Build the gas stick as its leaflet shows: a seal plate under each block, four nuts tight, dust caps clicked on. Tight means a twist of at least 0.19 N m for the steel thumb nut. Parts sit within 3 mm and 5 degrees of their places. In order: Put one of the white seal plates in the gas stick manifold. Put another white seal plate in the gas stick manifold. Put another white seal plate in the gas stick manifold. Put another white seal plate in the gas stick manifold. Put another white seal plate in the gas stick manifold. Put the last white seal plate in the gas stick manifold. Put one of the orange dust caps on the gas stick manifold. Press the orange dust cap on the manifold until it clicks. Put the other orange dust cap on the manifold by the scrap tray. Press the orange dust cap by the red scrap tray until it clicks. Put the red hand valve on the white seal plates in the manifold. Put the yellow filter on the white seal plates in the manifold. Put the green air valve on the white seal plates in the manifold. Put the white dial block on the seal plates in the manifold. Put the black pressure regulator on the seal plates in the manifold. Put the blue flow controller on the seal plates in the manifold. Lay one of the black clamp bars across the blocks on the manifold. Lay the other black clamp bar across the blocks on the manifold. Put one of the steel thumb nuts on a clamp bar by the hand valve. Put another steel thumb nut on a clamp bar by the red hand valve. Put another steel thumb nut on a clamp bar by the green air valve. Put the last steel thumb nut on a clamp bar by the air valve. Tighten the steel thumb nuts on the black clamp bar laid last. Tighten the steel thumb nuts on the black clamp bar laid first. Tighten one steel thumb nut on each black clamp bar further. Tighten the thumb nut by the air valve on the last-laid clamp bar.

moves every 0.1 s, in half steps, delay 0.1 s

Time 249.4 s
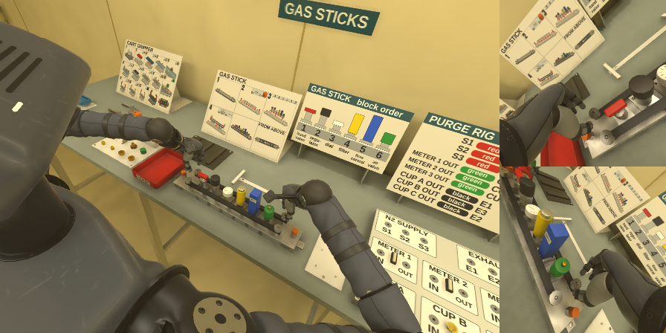C541 R541648368500600500493500600018t515524624i516569625m506544574r490540566l479539560e573613270 L462648414500600500442500419017t515476624i515431626m506457575r490460566l479461559e366600397

L505500495500516500500
L507500496500516500500
L507500496500518500500
L507500496500518500500
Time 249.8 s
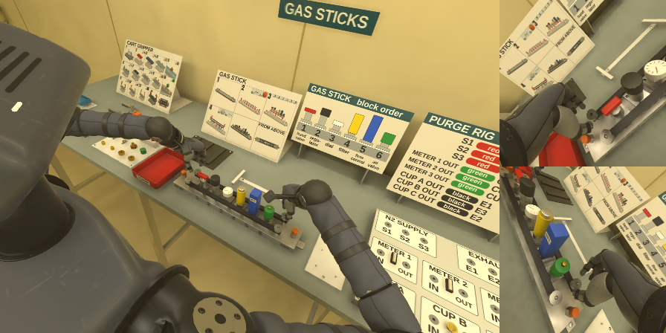C541 R541648368500600500493500600018t515524624i516569625m506544574r490540566l479539560e573613270 L464648413500600500430500428017t515476624i515431626m506457575r490460566l479461559e365599397

L507500496500518500500
R500502500 L507502496500516500500
R500514500 L504514499500510500500
R497526503 L501526502
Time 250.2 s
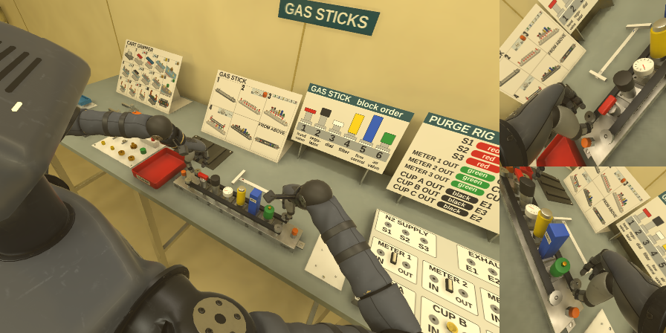C541 R541649368500600500493500600018t515524624i516569625m506544574r490540566l479539560e573613270 L465649413500600500423500437017t515476624i515431626m506457575r490460566l479461559e365600397

R484520515e496506517 L504520519
R473506526t500501500 L507506537
R481500535 L515500539
R492500539t501507499 L526502529t500494499
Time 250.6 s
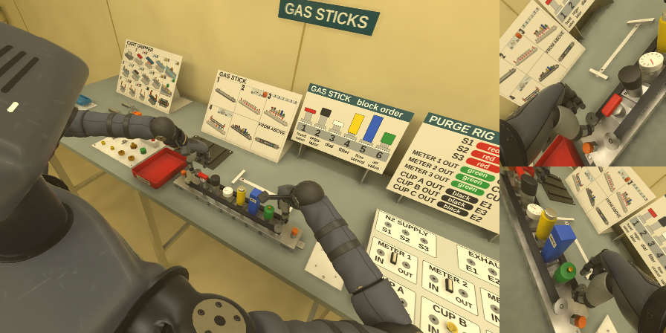C541 R537652372500600500493500600023t516518625i516569625m506544574r490540566l479539560e572615275 L466651418499600500423499437023t514482625i515431626m506457575r490460567l479461559e367601397

R514500536t500508499 L536500511t501492499
R529502524t498507499 L537498493t503491499
R534500502 L527498474
R532498485t499500500 L513498462t505497500
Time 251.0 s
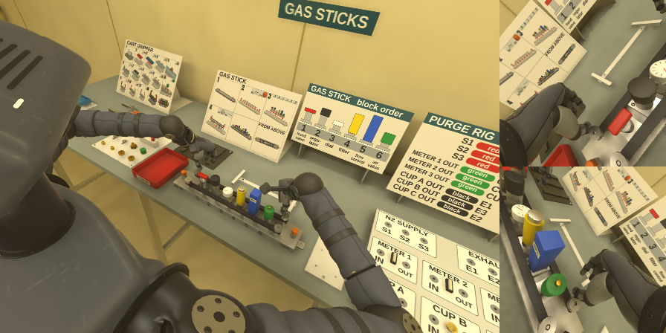C541 R541652378500600500493500600014t516528624i516569625m506544574r490540566l479539560e571615279 L473652418500600500422499437013t514472624i515431626m506457575r490460567l479461559e373602399

R521498472t499497500 L492498467
R504500468t500496500 L475500475t503503501
R485502468t500493501 L467500492t500505501
R471502474t502492502 L464502506t497509502
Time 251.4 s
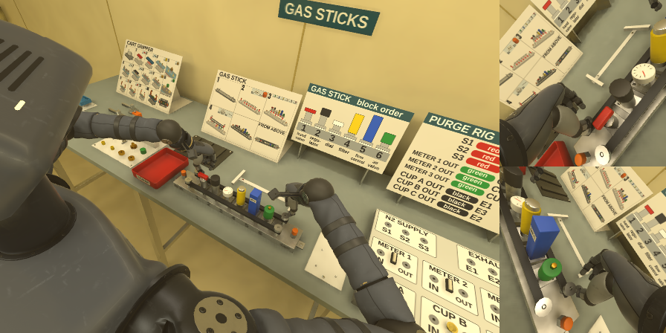C541 R544652372500600501493499600013t511529623i516569625m506544574r490540566l479539560e572614272 L470651413500600500422500437008t521467623i515431626m506457575r490460567l479461559e369602398

R461500491t504492502 L470502523t493511502
R458500510t507496501 L481502536500500500500t489512502
R468500531t508500500 L495502544t488509501e505492503
R484500539t507505500 L510502544t487500500e517492508
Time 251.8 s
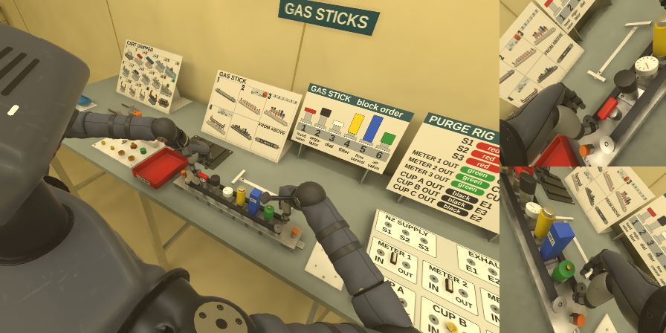C541 R538652372500600500493500600026t515515625i516569625m506544574r490540566l479539560e571616275 L467651417500600500422499437029t520488626i515431626m506457575r490460567l479461559e367601397

R495502530t504509499 L518502527t488491498
R502502509t500507499 L515500508t494489498
Rt497503500 Lt501493499
R499496494 Lt505496500
